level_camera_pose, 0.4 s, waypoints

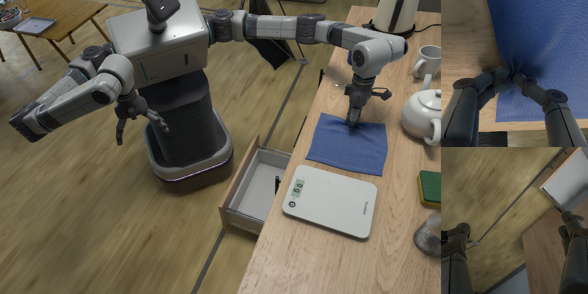R -331 699 692, 0 100 0, 94 0 34, 126, tips 0 -75 146, 12 74 147, -12 74 147. L 335 759 726, -3 100 -8, -39 -9 -92, 6, tips 0 7 145, 12 -15 146, -12 -17 146. Camera 1576, -9 75 66, 99 12 0
R417675423500600500594500534126t500500500i500500500m500500500 L584690431497600492461491408006t500500500i500500500m500500500

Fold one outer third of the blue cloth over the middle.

L584692431496600492460491409000t500500501i500507501m500505500
